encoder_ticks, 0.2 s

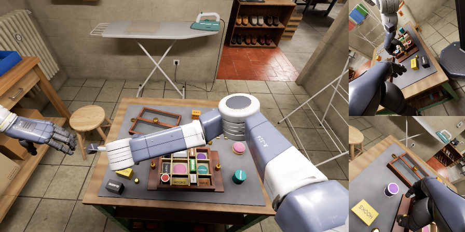R joints -8 76 -101 84 41 -89 110, 447 100 120, 0 1 -100, 98 -18 0, 29, tips 15 17 124, 15 77 126, 6 44 74, -10 40 66, -21 40 59. L joints 70 68 -68 75 100 -104 -86, 430 365 211, 0 0 -100, 3 100 0, 96, tips 15 12 123, 21 -106 124, 4 -106 125, -13 -107 122, -28 -104 102. Torso joints 677. Base. Camera 113 -4 697, 67 -6 -74, -9 -100 0
1958,2912,896,3001,2518,1039,3296,29,15,17,124,15,77,126,6,44,74,-10,40,66,-21,40,59,2850,2824,1275,2897,3191,866,1072,96,15,12,123,21,-106,124,4,-106,125,-13,-107,122,-28,-104,102,677,0,0,2048

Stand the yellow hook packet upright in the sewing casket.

1820,2901,938,2873,2548,978,3365,29,15,17,124,15,77,126,6,44,73,-10,41,66,-21,39,60,2849,2825,1276,2900,3192,866,1075,96,15,12,123,21,-106,124,4,-106,125,-13,-107,122,-28,-104,102,676,0,0,2048
